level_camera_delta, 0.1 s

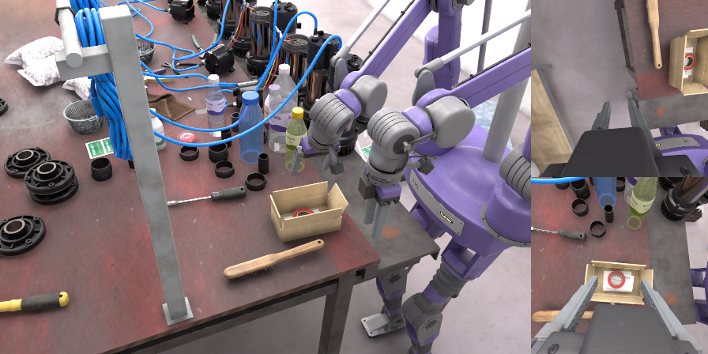R 113 772 910, -10 92 38, 96 -1 27, 74. L 224 731 678, 0 100 1, -26 0 96, 29. Camera 972, 0 66 75, 100 0 0

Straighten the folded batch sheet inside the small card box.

R513519509485501497460 L500500501500500500500
